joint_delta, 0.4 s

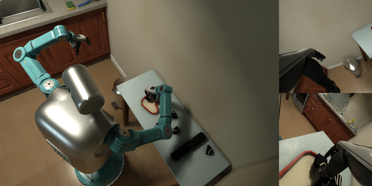R joints 59 31 -48 80 81 -75 -49, 538 -139 862, 0 0 -100, 16 99 0, 22, tips 15 21 124, 16 71 125, 6 45 63. L joints 94 83 -55 124 83 -88 39, 431 368 1130, 0 0 -100, -100 0 0, 96, tips 15 12 123, 21 -106 124, 4 -106 125. Torso joints 285. Base. Camera -112 -418 2055, 45 25 -86, 58 -82 6

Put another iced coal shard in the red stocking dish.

R494492497490494509494485t501512497i501488498m500500500 B500500500
